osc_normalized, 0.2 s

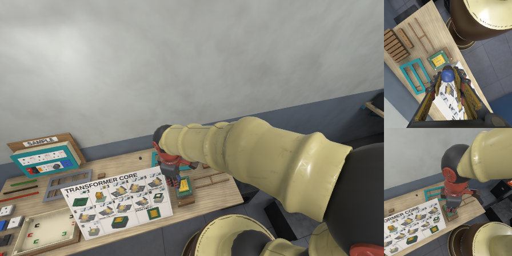R 337 178 1044, 0 -1 -100, -90 44 0, 31. Base. Camera 49 175 1687, 64 -15 -75, -22 -97 0

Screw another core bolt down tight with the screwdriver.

[0.000, 0.000, 0.000, -0.005, -0.001, -0.624, 0.61, 0.000, 0.000, 0.000]
